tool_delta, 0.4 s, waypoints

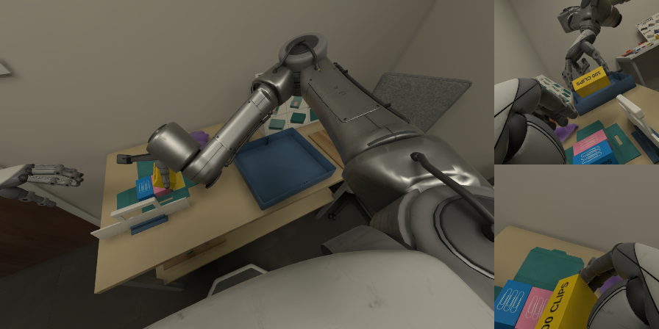R -257 413 310, -33 94 -9, -30 -1 95, 89, tips 10 -1 135, 26 105 136, 7 104 136, -11 47 60. L -547 435 240, 51 86 7, -77 49 -40, 104, tips 9 10 133, 25 -112 135, 6 -112 136, -11 -113 131. Base. Camera 587, 0 78 63, 100 0 0

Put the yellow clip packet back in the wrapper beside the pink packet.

R466552518489547517486t496529500i499484502m500488499r500500500 L500500500t501499501i500500500m500500499r500500500 B500500500
